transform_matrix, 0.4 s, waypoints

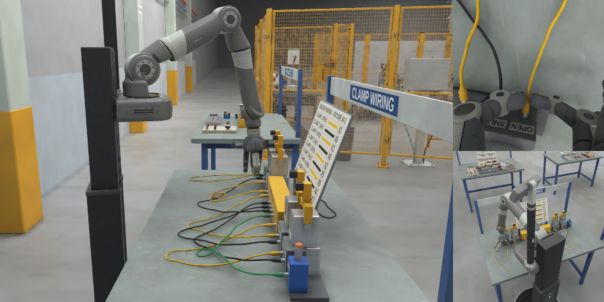R 527 64 899, 3 -12 -99, 14 98 -12, 5, tips 0 -15 158, 30 116 164, 0 12 160, -30 118 163. Base. Camera 60 -1640 1409, 19 96 -22, 98 -19 0
matrix: -0.990 0.136 0.025 0.527 0.132 0.984 -0.124 0.064 -0.041 -0.119 -0.992 0.899; gripper: 0.005; thumb: 0.000 -0.015 0.158; index: 0.030 0.116 0.164; middle: 0.000 0.012 0.160; ring: -0.030 0.118 0.163
base: 0.000 0.000 0.000

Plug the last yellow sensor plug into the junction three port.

matrix: -0.990 0.135 0.025 0.513 0.131 0.984 -0.119 0.044 -0.041 -0.114 -0.993 0.925; gripper: 0.012; thumb: 0.000 -0.019 0.158; index: 0.030 0.124 0.157; middle: 0.000 0.017 0.160; ring: -0.030 0.125 0.157
